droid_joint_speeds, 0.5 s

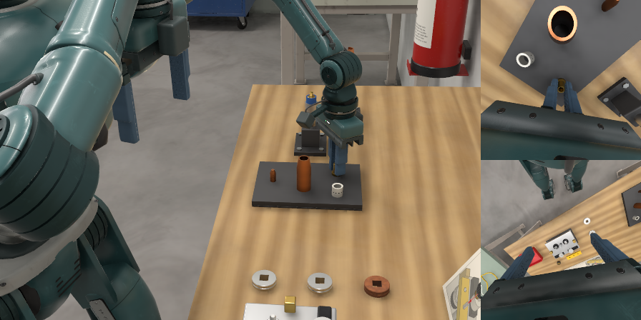R joints 103 18 -60 114 -62 114 -74, 285 -45 372, 0 0 -100, 0 100 0, 110. L joints -49 113 12 104 97 -49 68, 373 443 33, 0 0 -100, -71 71 0, 14. Torso joints 447. Base. Camera 667 -611 695, -38 78 -51, 91 41 -4

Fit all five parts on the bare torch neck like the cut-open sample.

[0.00, 0.00, 0.00, 0.00, 0.00, 0.00, 0.00, 0.00, 0.46, -0.12, -0.14, 0.10, 0.02, -0.30, -0.05, 0.93, 0.000, 0.000, 0.000, 0.000]
